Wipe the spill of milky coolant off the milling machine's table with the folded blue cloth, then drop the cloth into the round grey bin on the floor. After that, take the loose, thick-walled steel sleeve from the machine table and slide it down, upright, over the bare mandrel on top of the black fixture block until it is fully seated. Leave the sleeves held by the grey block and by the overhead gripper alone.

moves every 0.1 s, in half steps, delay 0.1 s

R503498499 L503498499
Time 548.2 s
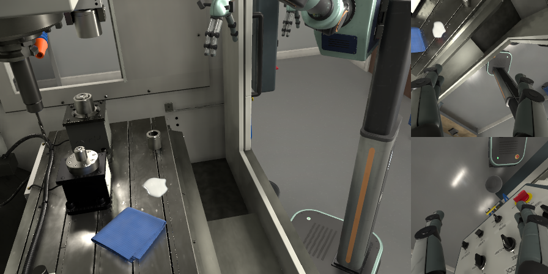C532 R599633699500600500443500418126t500425646i512574647m488574647e659523688 L510594537500600500557500582126t500575645i512426647m488426647e546538467

R503502499 L503502499
R503512499e498512499 L504512497e500514500
R503524499e500526500 L504524497e500526500
R503534499e500536500 L501534498e500536500
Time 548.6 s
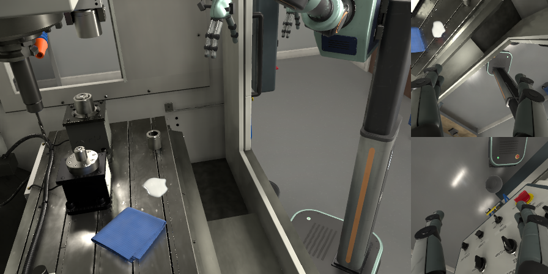C532 R600636699500600500443500418126t500425646i512574647m488574647e659524689 L510596537500600500557500582126t500575645i512426647m488426647e546539467

R503542499e495540502 L501544498e495548497
R503550499e492544503 L503552499e490560497
R501546498e493542501 L504546497e495550497
R501538498e498540499 L502538496e502538501
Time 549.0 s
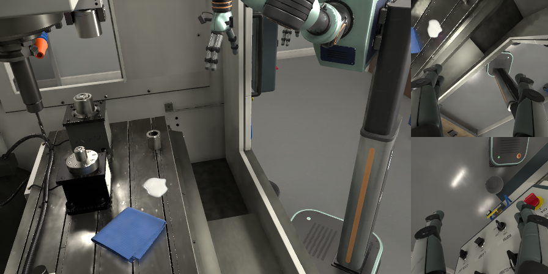C532 R600646699500600500443500418126t500425646i512574647m488574647e658533689 L510607537501600500557500582126t500575645i512426647m488426647e545550466

R503540499e498542499 L504540497e500540500
R504542500e497542501 L505540498e500540500
R503538499e498540499 L503538499e502534501
R503538499e498540499 L501538498e504534502
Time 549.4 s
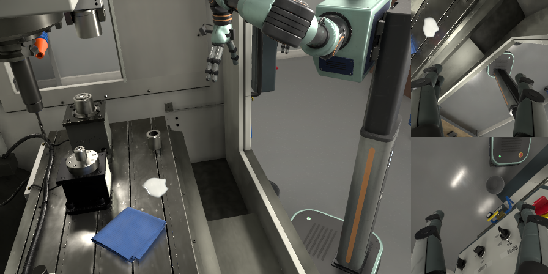C532 R600655699500600500443500418126t500425646i512574647m488574647e658542689 L510616537500600500557500582126t500575645i512426647m488426647e545560466

R503540499e497540501 L501540498e500540500
R503538499e498540499 L503538499e502536501
R503538499e498540499 L504538497e502536501
R503538499e498540499 L504538497e500540500
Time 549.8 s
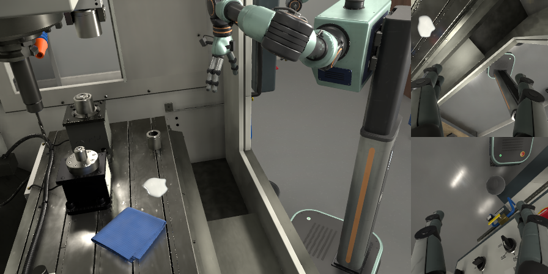C532 R600664699500600500443500418126t500425646i512574647m488574647e658551689 L510624537500600500557500582126t500575645i512426647m488426647e545568466

R503540499e498540499 L503540499e500540500
R501536498e498540499 L503536499e502534501
R502532501e502538496 L503532499e507526504
R503522499e504530496 L503522499e511512505
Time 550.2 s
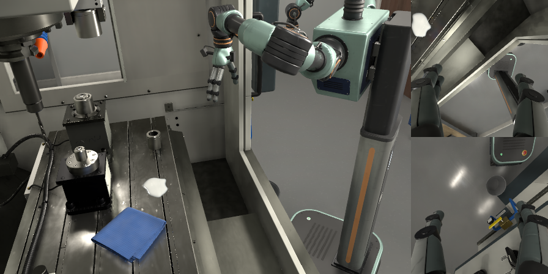C532 R600672699500600500443500418126t500425646i512574647m488574647e658560689 L510633537500600500557500582126t500575645i512426647m488426647e545577466

R503508499e502516496 Le506500505
hold
hold
hold
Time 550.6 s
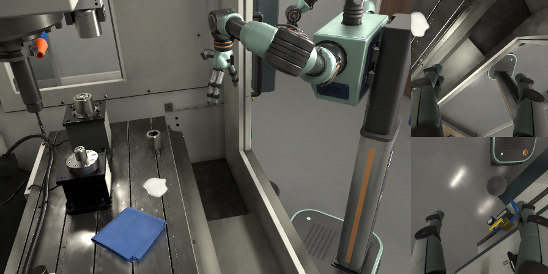C532 R600674699500600500444500417126t500425646i512574647m488574647e659564688 L510635537500600500557500582126t500575645i512426647m488426647e547578467

hold
L501500498
L499498497
L492494498503500504500
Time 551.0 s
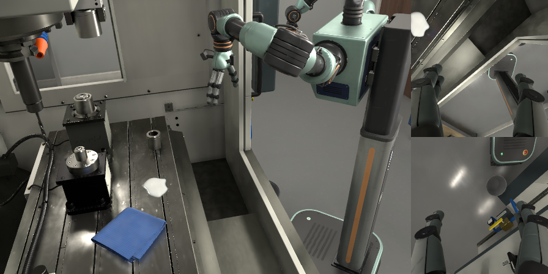C532 R600674699500600500443500418126t500425646i512574647m488574647e659564689 L510635537500600500557500582126t500575645i512426647m488426647e546578467

L481490497504502504500
L470486497505502507500
L458480495508502511500
L446472491512502512500
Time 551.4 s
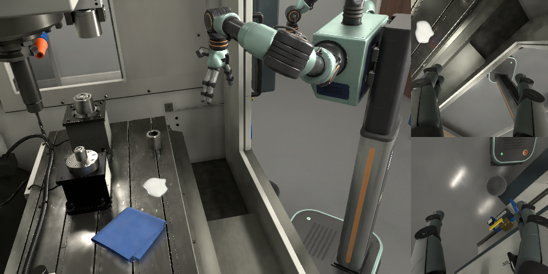C532 R600674699500600500443500418126t500425646i512574647m488574647e659564689 L504633537496600503558499582126t500575645i512426647m488426647e546579466

L436466486513502515500
L429466481512504517500
L420462472511504519500
L416458463512502521500
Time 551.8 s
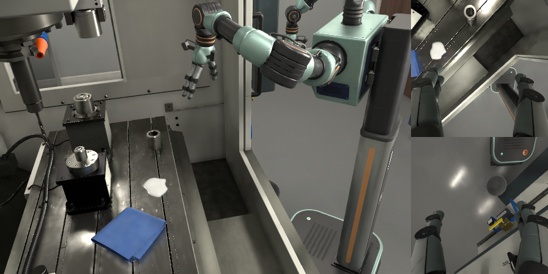C532 R600674699500600500443500418126t500425646i512574647m488574647e659564689 L489626534485598513560498580126t500575645i512426647m488426647e545584465

L411458454512500521500
L409460441511498523500
L409464431509498522500
L410468420507498521500
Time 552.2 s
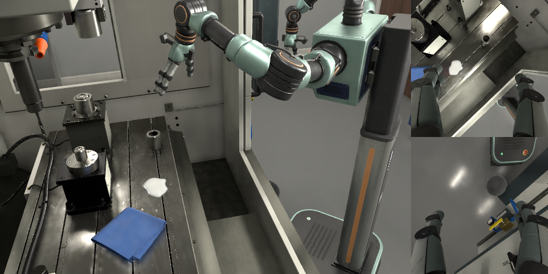C532 R600674699500600500443500418126t500425646i512574647m488574647e659564689 L468617523470593522560501580126t500575645i512426647m488426647e542591463

L414476408504496520500
L420486400502494519500
L428498393501494516500
L435510388500494513500
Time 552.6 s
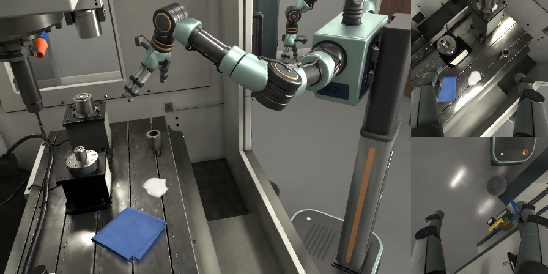C532 R600674699500600500443500418126t500425646i512574647m488574647e659564689 L449613503458587524557506582126t500575645i512426647m488426647e540598463

L442524387499492511500
L453538387496492507500
L464552393496494503500
L475562398496494500500e481536511
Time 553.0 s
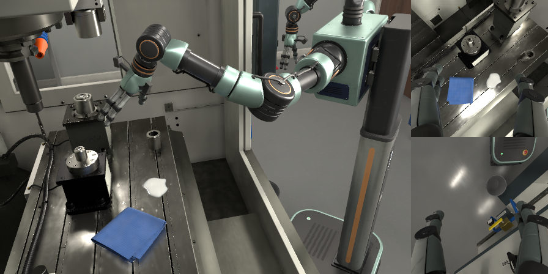C532 R599674699500600500443500418126t500425646i512574647m488574647e659564689 L437619478451585522553509584126t500575645i512426647m488426647e536606464

L485570408496496498500e479538516
L493578420496498494500e481534515
L501580431497498492500e484528514
L507582441498498490500
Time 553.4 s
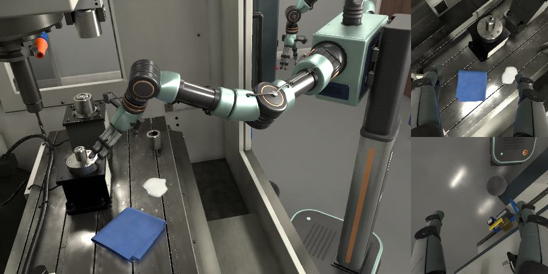C532 R599674699500600500443500418126t500425646i512574647m488574647e659564689 L433636459454586520552508585126t500575645i512426647m488426647e532613467

L513582451498500490500
L516576463498502490500
L520572470498504490500
L518566478498504490500
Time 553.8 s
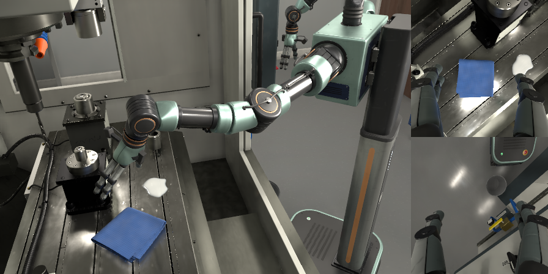C532 R599674699500600500443500418126t500425646i512574647m488574647e659564688 L436654449461590520553505584126t500575645i512426647m488426647e530618469

L519556485498502490500
L518546491500502491500
L517538493501504494500
L513526495500502496500
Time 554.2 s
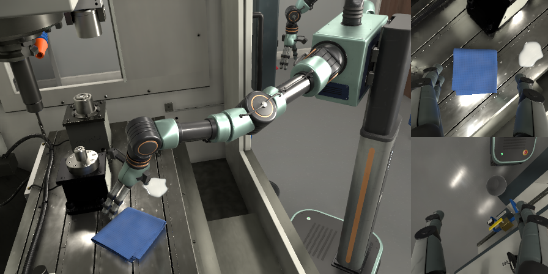C532 R599674699500600500443500418126t500425646i512574647m488574647e659564688 L439667445467592521556501583126t500575645i512426647m488426647e527621472

L510514498499500497500
L506506501
hold
hold
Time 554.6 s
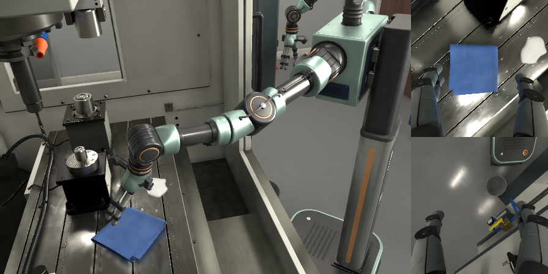C532 R599674699500600500443500418126t500425646i512574647m488574647e659564688 L440670445469593521556500583126t500575645i512426647m488426647e527622473

hold
hold
Lt500502499i500498499m500498499
Lt500510494i500490495m500490495
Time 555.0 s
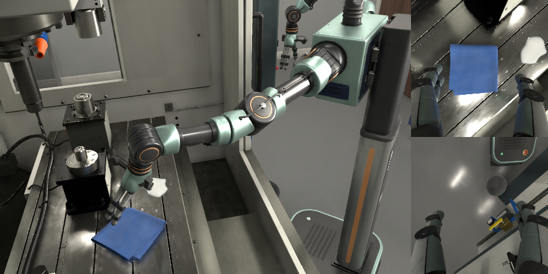C532 R599674699500600500443500418126t500425646i512574647m488574647e659564688 L440670445469593521556500583126t500575645i512426647m488426647e527622473

Lt500519488i500480489m500480489
Lt500523483i500476484m500476484
L504498500t500518485i500481486m500481486
hold
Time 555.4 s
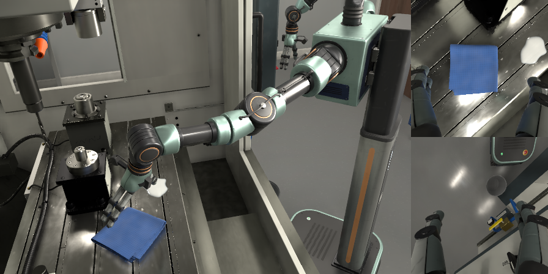C532 R599674699500600500443500418126t500425646i512574647m488574647e659564688 L440670445469593521556500583126t500596632i512405635m488405635e527622473

Lt500504496i500495496m500495496
hold
hold
L502502501500498500500
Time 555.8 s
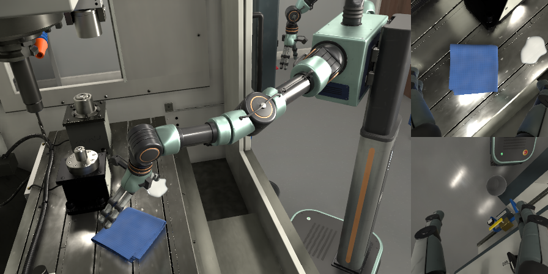C532 R599674699500600500443500418126t500425646i512574647m488574647e659564688 L440670445469593521556500583126t500602626i512398629m488398629e527622473

L500510500500494500500
L496524498502484501500
L492540494501476503500
L491548491500472504500
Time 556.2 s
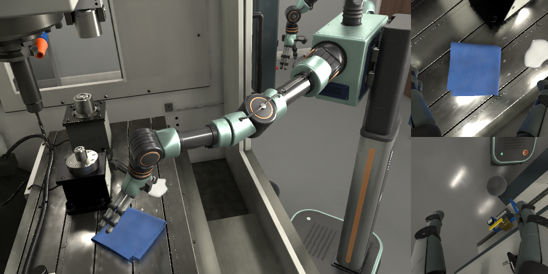C532 R599674699500600500443500418126t500425646i512574647m488574647e659564688 L439675444467592519549500587126t500602626i512398629m488398629e528624472

L492550494502474505500
L494550495501478503500
L495548497501486503500
L498546499501492503500
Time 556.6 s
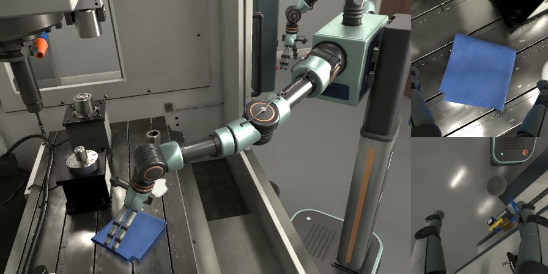C532 R600674699500600500443500418126t500425646i512574647m488574647e659564688 L437686443462592513533500594126t500602626i512398629m488398629e530628470

L501542498
L503534499
L503520504
L504510502
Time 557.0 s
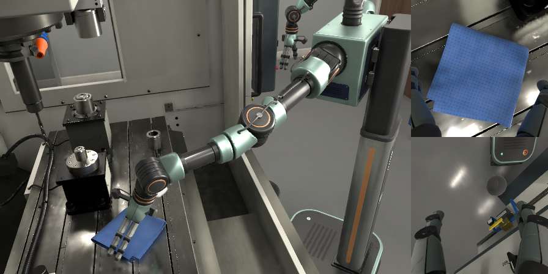C532 R599674699500600500443500418126t500425646i512574647m488574647e659564688 L436695442461591513531499595126t500602626i512398629m488398629e528632474

hold
hold
Lt500499501i500501501m500501501
Lt500495505i500506504m500506504
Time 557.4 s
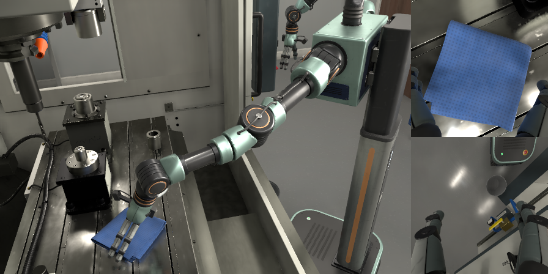C532 R599674699500600500443500418126t500425646i512574647m488574647e659564688 L436696443461591513531500595126t500602626i512398629m488398629e528633474

hold
Lt500495504i500505503m500505503
Lt500497502i500501500m500501500
Lt500492505i500504503m500504503
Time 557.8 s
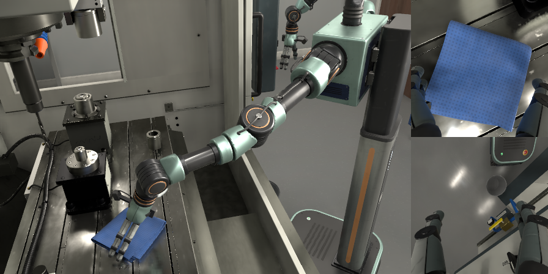C532 R599674699500600500443500418126t500425646i512574647m488574647e659564688 L436696443461591513531500595126t500597631i512404633m488404633e528633474

Lt500499501i500501500m500501500
Lt500495503i500504503m500505503
Lt500491505i500508505m500508505
Lt500502499i500501500m500501500
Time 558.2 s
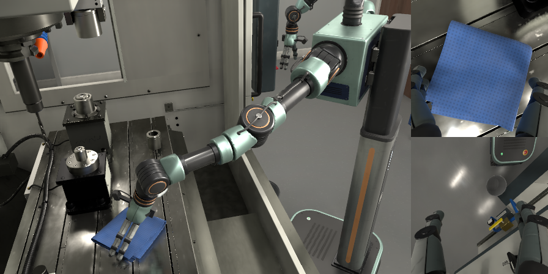C532 R599674699500600500443500418126t500425646i512574647m488574647e659564688 L436696442461591513531500595126t500592634i512407634m488407634e528633474

Li500498498m500499499
Lt500506497m500498499
Lt500502499
hold
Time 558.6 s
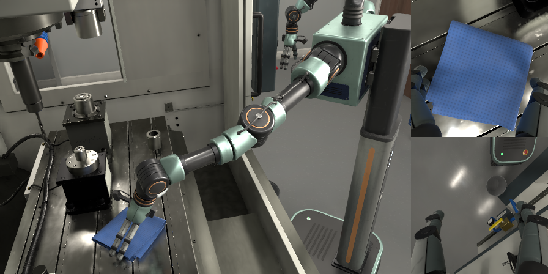C532 R599674699500600500443500418126t500425646i512574647m488574647e659564688 L436696443461591513531500595126t500595632i512407634m488406634e528633474

L506494501t500499500m500501500
Lm500501500
hold
hold
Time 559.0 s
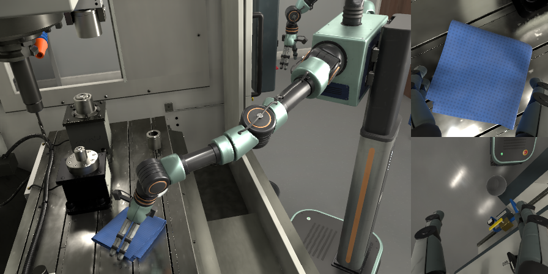C532 R600674699500600500443500418126t500425646i512574647m488574647e659564688 L437696443461591513531500595126t500594632i512407634m488407634e529633473

L503496504498500499500
L505496512498496495500
L508496524497492487500
L511496532495492482500
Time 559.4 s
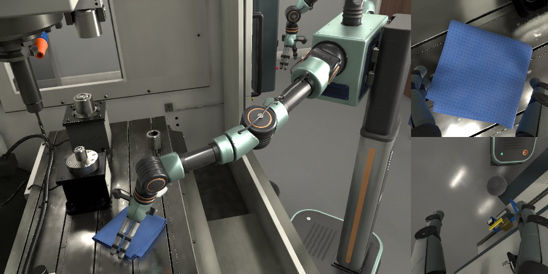C532 R599674699500600500443500418126t500425646i512574647m488574647e659564688 L437696444464593511529500596126t500594632i512407634m488407634e529633473

L510496538495490479500
L511496546495488482500
L514496554495486484500
L515496555497484487500
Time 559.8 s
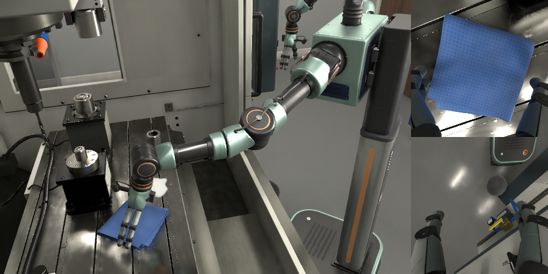C532 R599674699500600500443500418126t500425646i512574647m488574647e659564688 L439696453477597505521500598126t500594632i512407634m488407634e529634474

L513496555501486494500
L511496555502490496500
L510498552501494498500
L508498551501496498500
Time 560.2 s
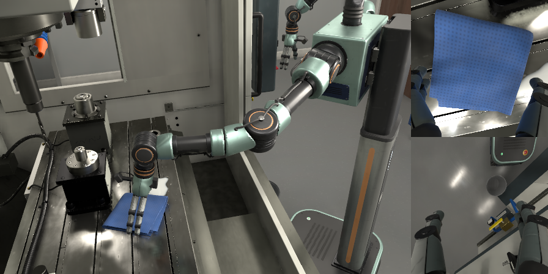C532 R600674699500600500443500418126t500425646i512574647m488574647e659564688 L441696465481598502511500599126t500594632i512407634m488407634e531635472

L508498546m500499500
L509498549
L509496549
L508496546
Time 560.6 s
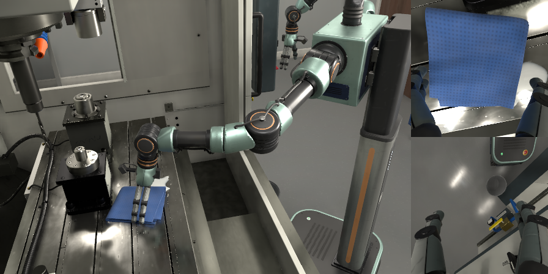C532 R599674699500600500443500418126t500425646i512574647m488574647e659564688 L442696475482598502510500599126t500594632i512407634m488405633e533635470

L508498546501500503500
L508498546
L507498548501500503500
L507498548
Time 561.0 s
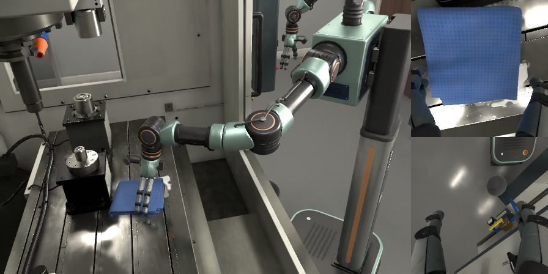C532 R600674699500600500443500418126t500425646i512574647m488574647e659564688 L443696486480598502510500599126t500594632i512407634m488405633e533636470

L507496548
L508496546
L507498544m500501500
L507498539501498503500
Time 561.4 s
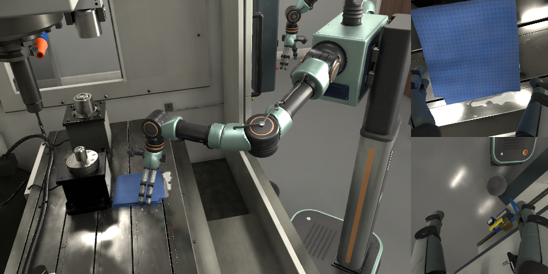C532 R599674699500600500443500418126t500425646i512574647m488574647e659564688 L445696496480598502510500599126t500594632i512407634m488406634e533639472

L506498538502496501500
L507498535500494500500
L506498532500494500500
L504498524500494500500
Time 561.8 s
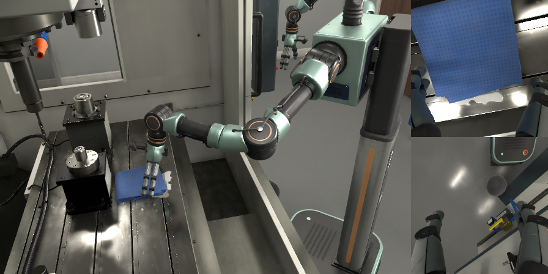C532 R600674699500600500443500418126t500425646i512574647m488574647e659564688 L445695504479598501507500600126t500594632i512407634m488407634e532644475

L504498515
L503498508
hold
L503498499
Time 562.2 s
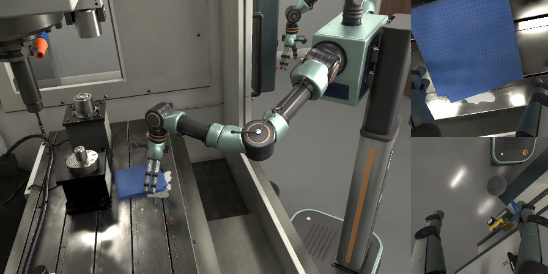C532 R600674699500600500443500418126t500425646i512574647m488574647e659564688 L445695507479598501504500600126t500594632i512407634m488407634e531647478

hold
hold
hold
L503486499
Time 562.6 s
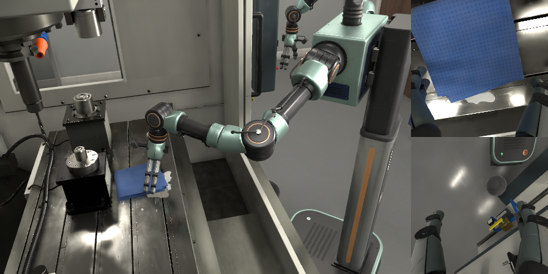C532 R600674699500600500443500418126t500425646i512574647m488574647e659564688 L445696507479598501505500600126t500594632i512407634m488407634e531647478

L501476498500498500500t500496503m500505503
L494468495502492496500t500496504m500506504
L484468492502486492500t500492506i500500501m500509506
L474474489502478487500t500488508i500500501m500511508
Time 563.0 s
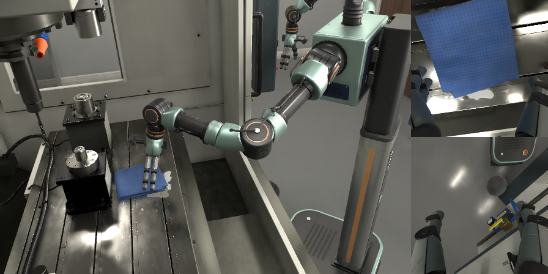C532 R600674699500600500443500418126t500425646i512574647m488574647e659564688 L444691506481598501500499600126t500591635i512407634m488411637e530646479

L468482488502472483500t500487508i500501500m500510507
L466484488501472480500t500489507i500498499m500511507
L469486491500472482500t500490504m500512504
L477494493500478487500t500492502m500512502
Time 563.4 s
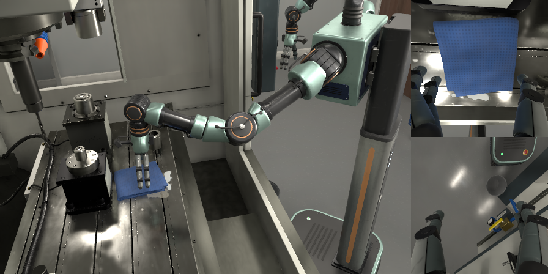C532 R599674699500600500443500418126t500425646i512574647m488574647e659564688 L437687504495600500480499598126t500577644i512406634m488423645e519647495

L487500494500486491500t500493501i500499499m500511501
L496508496t500498500i500499499m500511500
L501514498m500505500
L503512499i500499499m500504500
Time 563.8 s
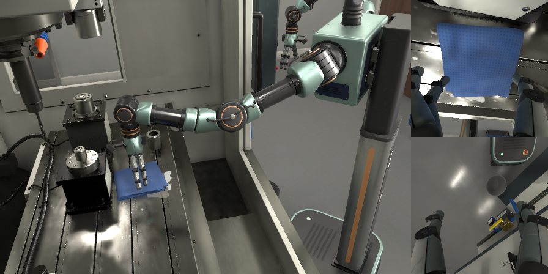C532 R600674699500600500443500418126t500425646i512574647m488574647e660564689 L434688503501600501472500596126t500570646i512404633m488438647e513641505

L503506499t500499500
L503502499t500497500
Lt500491500
Lt500497502i500503502m500503501
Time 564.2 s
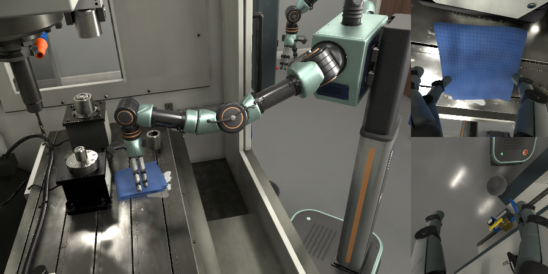C532 R599674699500600500443500418126t500425646i512574647m488574647e659564688 L434690503500600500472500596126t500568646i512404632m488440647e513642505

Lt500491503i500509506m500511501
Lt500479504i500517510m500521501
Lt500469502i500522511m500525500
Lt500470499i500522508
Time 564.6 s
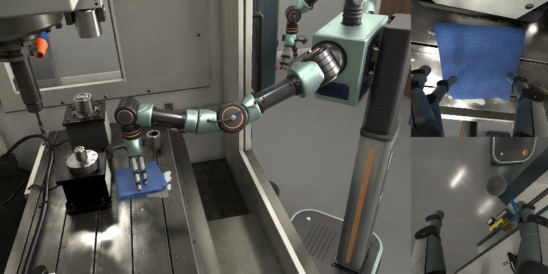C532 R600674699500600500443500418126t500425646i512574647m488574647e659564688 L434689503500600501472499596104t500556649i512415640m488454648e513642505

L504506496t500475496i500520507
L506508487t500520496i500510502m500476499
L511508474t500531496i500509501
L516508459t500535495m500475499
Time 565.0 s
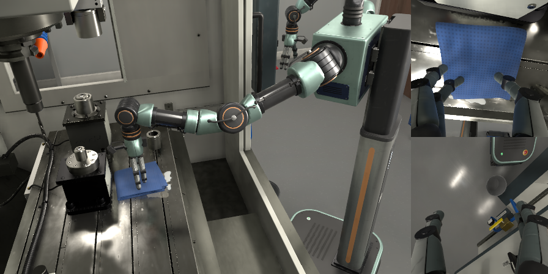C532 R600674699500600500443500417126t500425646i512574647m488574647e659564688 L435689502500600501472499596080t500544647i512437647m488458648e513642504

L520506441t500513497m500481498
L524504429t500499500
L526498426t500494502m500498499
L526496430t500494502m500503500
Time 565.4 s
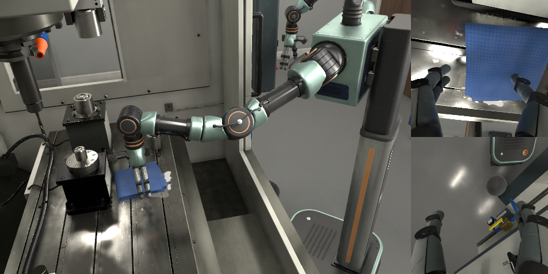C532 R599674699500600500443500418126t500425646i512574647m488574647e659564689 L439691489500600500472500596110t500565644i512441647m488436646e517643496

L525498432t500494502m500504501
L525498432t500495501
L527500433t500495501
L527500436t500495501m500501500
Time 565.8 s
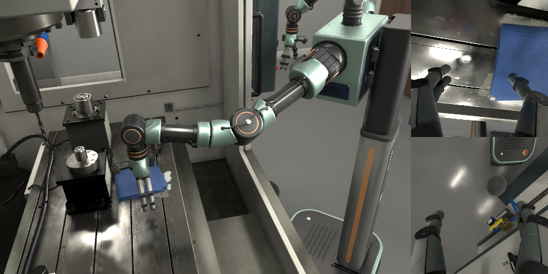C532 R600674699500600500443500418126t500425646i512574647m488574647e659564688 L443690474500600501472499596104t500561645i512441647m488440647e521640486

L531500446
L536500460
L539498479498504499500t500501500
L537496494501504498500t500503499
